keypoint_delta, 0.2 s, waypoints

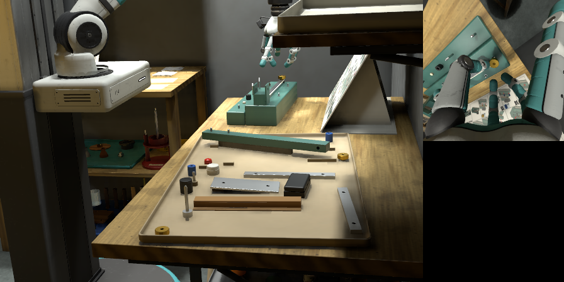R 208 310 1885, 0 100 0, 95 0 -30, 33, tips 0 -25 146, 111 -36 131, 14 19 146, -14 20 146, -112 -37 130. Base. Camera 438, -2 29 96, 100 6 0

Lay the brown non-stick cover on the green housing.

R495470471492501509508501497t500496500i502500498m503504500r497504500l499500499 B500500500
